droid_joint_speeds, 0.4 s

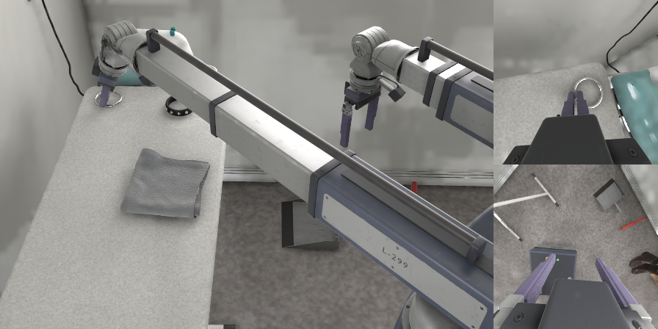R joints 4 18 51 0 -90 -4, 519 -204 880, 0 0 -100, 0 -100 0, 80. L joints -1 228 223 -5 -63 41, 1011 172 907, 46 6 -89, 57 -79 24, 5. Torso joints 630. Camera -88 698 1760, 54 -49 -68, -68 -73 -1

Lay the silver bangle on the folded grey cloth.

[0.00, 0.000, 0.000, 0.00, 0.00, 0.00, 0.00, 0.01, 0.012, 0.012, -0.01, -0.02, -0.64, 0.67, 0.000]
